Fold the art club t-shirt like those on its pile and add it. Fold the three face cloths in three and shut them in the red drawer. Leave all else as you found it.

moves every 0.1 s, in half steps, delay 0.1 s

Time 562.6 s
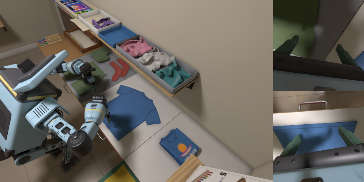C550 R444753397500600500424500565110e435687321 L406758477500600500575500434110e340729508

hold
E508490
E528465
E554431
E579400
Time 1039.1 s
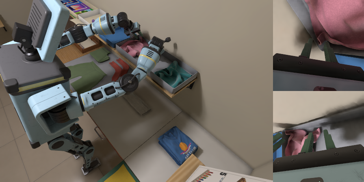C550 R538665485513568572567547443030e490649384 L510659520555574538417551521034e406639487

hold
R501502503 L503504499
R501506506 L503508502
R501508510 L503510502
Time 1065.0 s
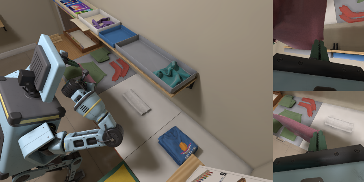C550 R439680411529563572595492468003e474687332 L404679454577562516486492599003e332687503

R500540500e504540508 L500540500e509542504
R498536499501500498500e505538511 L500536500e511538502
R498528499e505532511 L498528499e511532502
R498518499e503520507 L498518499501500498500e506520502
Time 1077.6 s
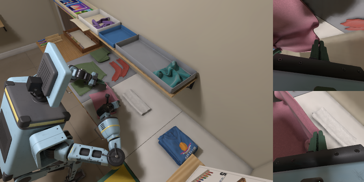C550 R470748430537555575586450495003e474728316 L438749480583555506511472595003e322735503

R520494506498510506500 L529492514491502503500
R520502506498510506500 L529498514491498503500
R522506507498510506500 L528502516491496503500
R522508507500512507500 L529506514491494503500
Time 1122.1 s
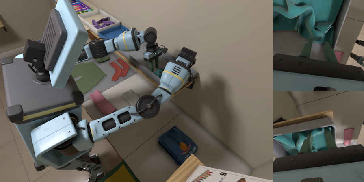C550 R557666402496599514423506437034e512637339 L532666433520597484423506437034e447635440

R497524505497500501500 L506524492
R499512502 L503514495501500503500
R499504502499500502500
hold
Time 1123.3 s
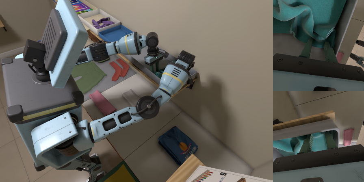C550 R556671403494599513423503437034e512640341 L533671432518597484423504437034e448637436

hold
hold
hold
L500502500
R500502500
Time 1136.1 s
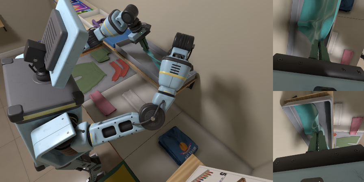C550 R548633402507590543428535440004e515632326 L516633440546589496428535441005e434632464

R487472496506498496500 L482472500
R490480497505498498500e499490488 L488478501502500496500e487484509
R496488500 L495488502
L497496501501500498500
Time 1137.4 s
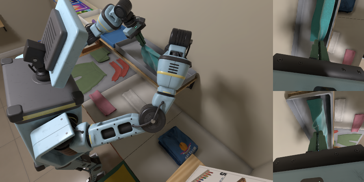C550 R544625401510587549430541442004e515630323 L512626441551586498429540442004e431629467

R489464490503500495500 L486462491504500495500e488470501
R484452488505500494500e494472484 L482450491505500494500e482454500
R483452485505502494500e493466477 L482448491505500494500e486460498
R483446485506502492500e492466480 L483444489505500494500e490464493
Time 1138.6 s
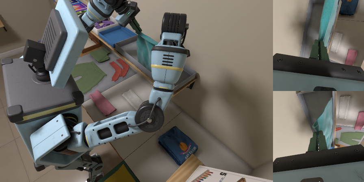C550 R538605395518582554433551445004e512619318 L505605436558581504433551446004e425612464

B493500503
B480499508
B465497514
B454495519
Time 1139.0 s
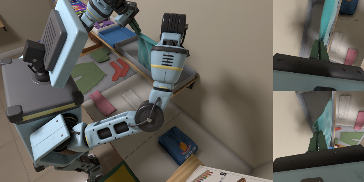C550 R536606396517582554434550445004e510619317 L503605436558582504433550445004e421612462

B445495523
B441495524
B443495523
B448495522
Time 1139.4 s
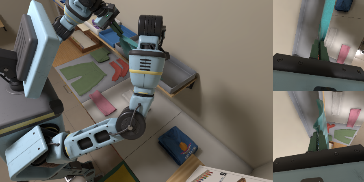C550 R514605390514582556438551441004e494619311 L478604427558581508437551441004e396612450

B456496519
B469497513
B483498507
hold
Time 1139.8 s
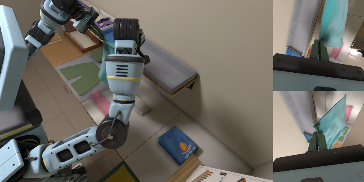C550 R496605384511582556441551437004e481619304 L458604419558581512441551438004e376612438

hold
hold
hold
hold
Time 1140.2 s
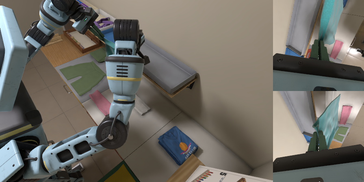C550 R497606385510582556441550437004e481619304 L459605421557581512441550437004e375612437

hold
hold
hold
hold
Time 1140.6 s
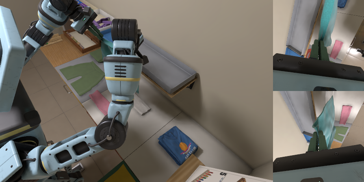C550 R496605384511582556441551437004e481619304 L458604420557581512441551437004e375612437

hold
R498500499 L498500499
hold
hold
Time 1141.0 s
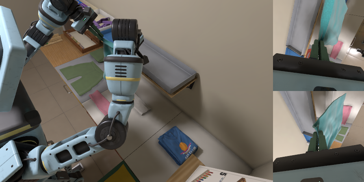C550 R496605384511582556441551437004e481619304 L458604420557581512441551437004e375612437

hold
hold
hold
hold
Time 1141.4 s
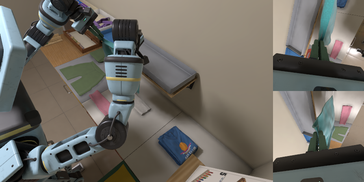C550 R496606384511582556441551437004e481619304 L458605420557581512441551437004e375612437

hold
hold
hold
hold
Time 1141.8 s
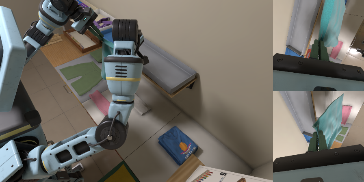C550 R496606384511582556441551437004e481619304 L458605420557581512441551437004e375612437

hold
hold
hold
hold
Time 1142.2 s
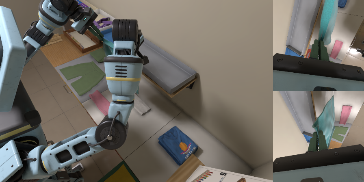C550 R496606384511582556441551437004e481619304 L458605420557581512441551437004e375612437

hold
hold
hold
hold
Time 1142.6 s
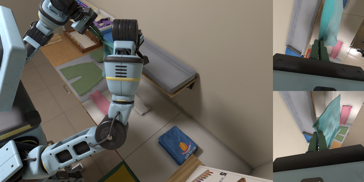C550 R496606384511582556441551437004e481619304 L458605420557581512441551437004e375612437

hold
hold
hold
hold
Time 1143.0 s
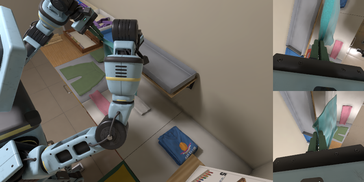C550 R496606384511582556441551437004e481619304 L458605420557581512441551437004e375612437

hold
hold
hold
hold
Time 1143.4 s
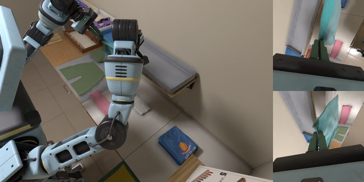C550 R496606384511582556441551437004e481619304 L458605420557581512441551437004e375612437

hold
hold
hold
hold
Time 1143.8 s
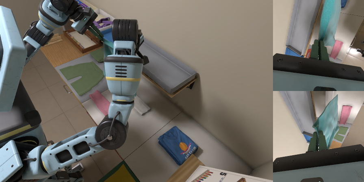C550 R496606384511582556441551437004e481619304 L458605420557581512441551437004e375612437

hold
hold
hold
hold
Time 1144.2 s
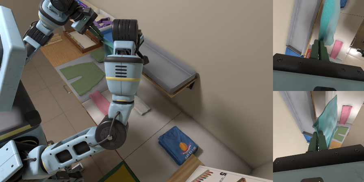C550 R496606384511582556441551437004e481619304 L458605420557581512441551437004e375612437

hold
hold
hold
hold
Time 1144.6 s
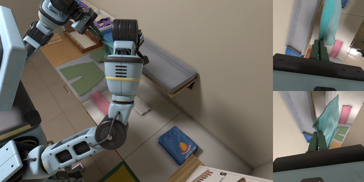C550 R496606384511582556441551437004e481619304 L458605420557581512441551437004e375612437

R506504499 L507506500
R513512499500502500500 L514512500500502500500
R522520500 L524520504
R526526500498504499500 L530526505500502500500
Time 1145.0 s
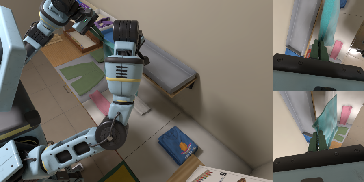C550 R497607384511582556441551437004e481620304 L459606420557581511440551438004e375613437

R530528498497504501500 L533530505500504500500
R530530498497504501500 L533532505499504502500
R530530498498504499500 L534532506497504501500
R529532500498504499500 L536532507498504499500
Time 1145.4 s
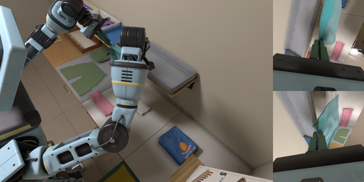C550 R503613384512583555439549438004e483623303 L466612421557582509438550439004e379616436

R531532501500504500500 L536532507500504500500
R532530499500504500500 L536532504500504500500
R533530498497506501500 L534532503
R532530499 L534530503500504500500
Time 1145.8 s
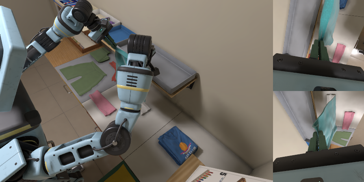C550 R510620384514583554437549440004e484627302 L474619422557582507436549440004e383620434

R529530500498504499500 L534528503500504500500
R532530499500506500500 L536532504499504502500
R532528499500506500500 L536532504500504500500
R532530499498504499500 L536530504500504500500
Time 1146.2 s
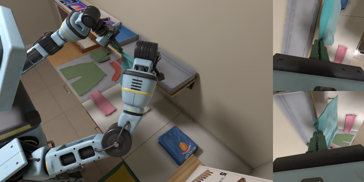C550 R517626384516584552434548442004e485630301 L481626423556583505434548442004e387623431

R530530498497504501500 L533528505500504500500
R528526497 L530528505
R522520500500504500500 L526522505500502500500
R517516499 L519516503
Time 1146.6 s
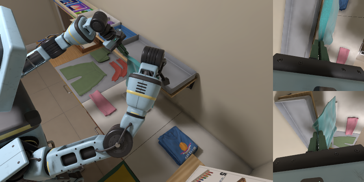C550 R523632384517585550433547443004e485633302 L489633424556583503433548444004e391625427

R508510498 L509506501500502500500
L502502501
hold
R500498500
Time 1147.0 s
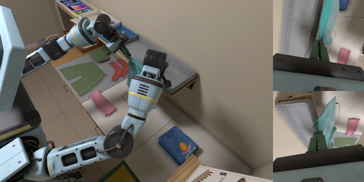C550 R525635383517585550432547444004e486634301 L491635424556583502432547444004e392626424

hold
R502510501 L502510501499500502500
R502524504499500502500e510524507 L505524503e511526509
R504538505498500503500e518544512 L505538503499500502500e516548520
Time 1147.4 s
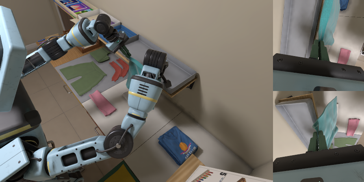C550 R525635384517585550432547444004e486634301 L491635425556583502432547444004e393626424

R505546503e522560514 L504548505e517562528
R502538501e521558509 L502538504500500500500e514558526
R498544499e520560506 L498544499e513562523
R499540497e517556507 L497542498e513558520
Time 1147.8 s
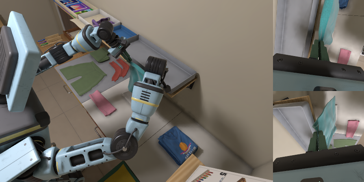C550 R526645385516585549432546443004e490646303 L493645426555584501431546444004e396638429

R498530499500500500500e514544507 L498530499e512546515
R498530499e512542508 L500528500e511542512
R498532499e512542508 L500532500e511542509
R500526500e510538507 L498526499e509538508
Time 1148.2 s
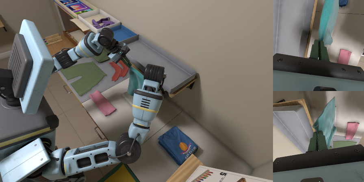C550 R526654384516586549431546443004e493658305 L492654425555584501431546444004e398650433

R500530500e510542507 L498530499e509544508
R498538499e509550508 L498536499e511552509
R498538499e509552508 L498540499e510552507
R498538499e507548507 L500538500e508550506
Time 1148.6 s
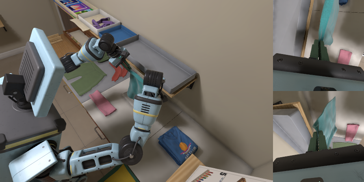C550 R526661384516586549432545443004e495667306 L492661425555584501431546444004e400660435

R498534499e507542504 L498534499e507542504
R500534500e507542504 L498534499e507542504
R500540500e506548506 L500540500e507550504
R500540500e507550504 L500540500e507550504
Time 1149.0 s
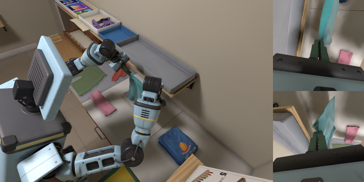C550 R526669384516586549431546443004e497677307 L492669425555584501431546444004e402670436

R500538500e505548503 L500540500e507548504
R498538499501502498500e505548503 L498538499e507548504
R498538499e505548503 L498538499e507546504
R501540498500500500500e505546503 L500540500e506548506
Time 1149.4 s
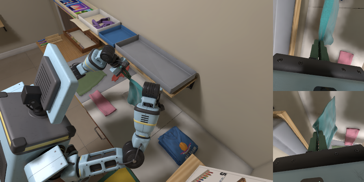C550 R525679384517585550432547444004e498690308 L492679425555584501431546444004e404683437

R501544498e506548506 L500544500501500498500e507552504
R500540500e504546505 L500538500e507548504
R500536500e505540503 L500536500e505542503
R500534500e505540503 L500536500e506540502
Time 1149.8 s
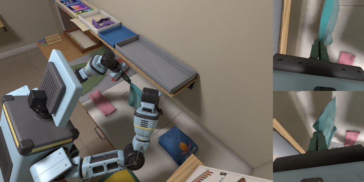C550 R526687384517585550432546444004e499698309 L492686425556583502432547444004e405691438

R500536500e505542503 L498536499e508542503
R500530500e504540508 L498530499e509538501
R498520499e504532508 L498520499e508530498
R498508499501500498500e501518506 L498508499e506518499
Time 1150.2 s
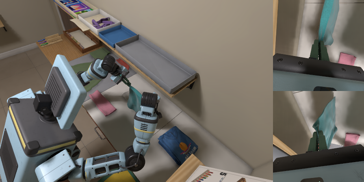C550 R526694384517585550432546444004e500707310 L492694425556583502432547444004e406700439

hold
R498500499
L500504500502500501500
L502504501
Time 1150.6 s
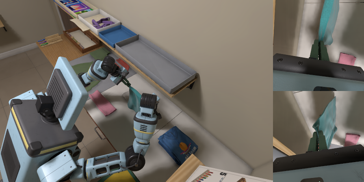C550 R525694384518585550432547444004e500709311 L491694425556583502432547444004e407702438

hold
hold
hold
hold
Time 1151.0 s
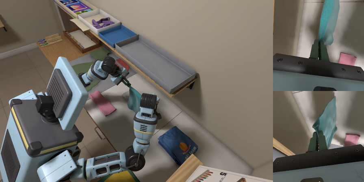C550 R525695384517585550432547444004e500709311 L491695425555583502432547444004e407702438

hold
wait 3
R499506497 L497506498
R496514495e504504483 L493514496500502500500
R493520493e505508474 L492520494
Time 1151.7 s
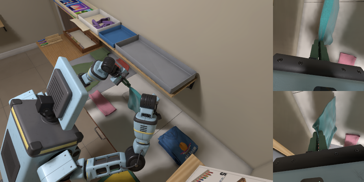C550 R525696383517585550432547444004e501709311 L491696424556583502432547444004e407703438

R491522492e505508474 L489524491
R488526489499500502500e504512469 L486528488e490524515
R484530485e504510462 L483530489499500502500e485516523
R481532482498500503500e504508457 L480534487496500502500e480512527
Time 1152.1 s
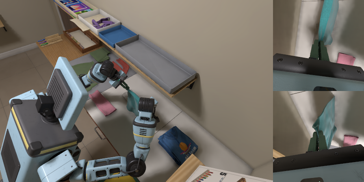C550 R523701381517585550432547444004e501711305 L489701422556583502432547445004e406708441

R480534480497500505500e503504456 L478536483495502504500e477512528
R476532479497500505500e501500455 L474534481497502505500e479510524
R472534477497500505500e500500457 L473534480497500505500e480508523
R472532477497500505500e500506464 L474532478494500506500e485514516
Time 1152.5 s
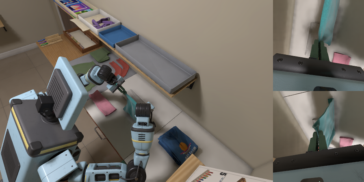C550 R518708377515586548431544443004e502712295 L484708418554584500430544444004e401710446

R472530477496500507500e498504463 L472530477494502506500
R472532477496500507500e497498462 L472532477497502505500e491516511
R473530475495500504500e497502465 L472530477497500505500e482506517
R471532476495500504500 L471530476494500506500e486508514
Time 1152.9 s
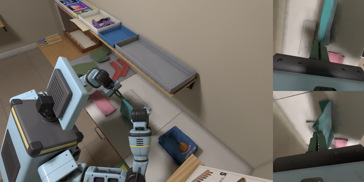C550 R512715372512588546429540442004e502713287 L478715413551586497429540443004e399714450

R468534476496500507500 L469532477
R472532477497500505500 L473534480497502505500
R474532478497500505500 L474534478496502507500
R474532478496500507500 L472534477496500507500e490510508
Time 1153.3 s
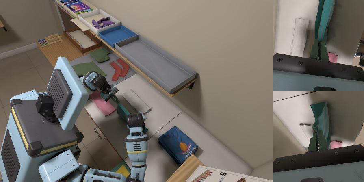C550 R505722367509590543428536441004e501716280 L472722409549587494427536442004e396717452

R472534477493500507500 L472532477494500506500e483500515
R473534475493500507500 L473532480493500507500e485508512
R473534475496500507500 L474532478493500507500
R475534476496500507500 L474534478494500508500
